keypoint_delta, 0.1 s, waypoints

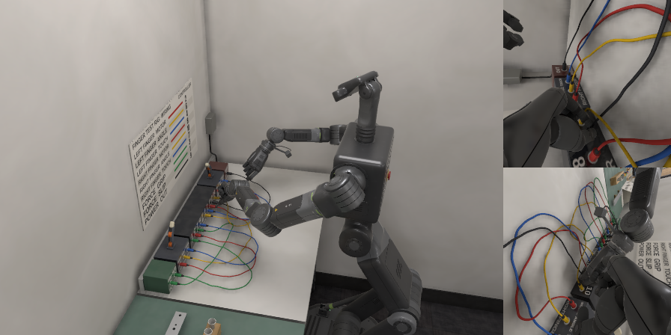R -31 1164 1820, -58 78 22, -23 10 -97, 28, tips 16 17 107, 16 77 108, 6 43 74, -10 40 66, -21 39 59. L -157 1254 1738, -66 75 12, -23 -4 -97, 0, tips 15 -39 124, 16 -55 125, 6 -44 72, -10 -40 64, -21 -39 58. Base. Camera 1296, -1 53 85, 100 1 0

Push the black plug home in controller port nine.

R499500500500501496501500505t500500500i500500500m500500500r500500500l501500500 L501500501t502487496i501510496m500500498r500500498l501499498 B499501500
